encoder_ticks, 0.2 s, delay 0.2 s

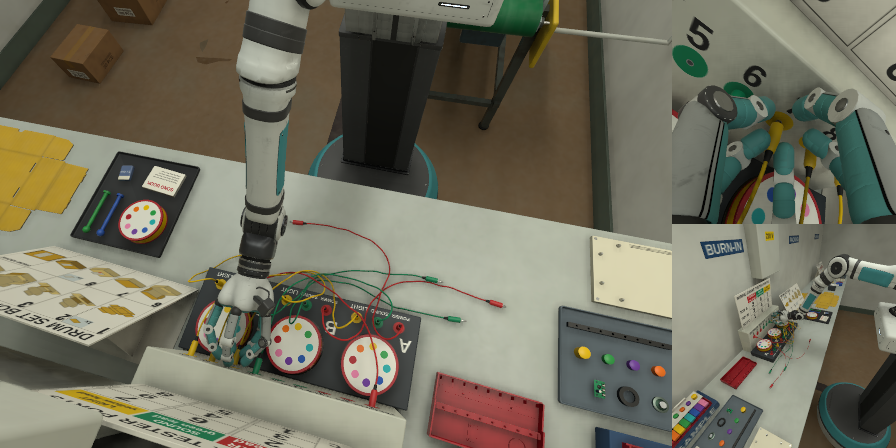R joints 13 75 80 -17 -45 113, 832 -112 142, 94 -1 -35, -10 -97 -23, 30, tips 0 -25 147, 23 -7 147, 14 20 146, -11 15 143, -19 -6 143. Torso joints 850. Base. Camera 808 116 819, -37 -15 -92, -24 97 -6
2198,2901,2955,1851,1541,3336,30,0,-25,147,23,-7,147,14,20,146,-11,15,143,-19,-6,143,850,0,0,2048

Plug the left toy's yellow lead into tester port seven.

2195,2952,2937,1889,1461,3285,33,0,-26,147,25,-8,147,15,21,146,-20,8,140,-20,7,139,850,0,0,2048
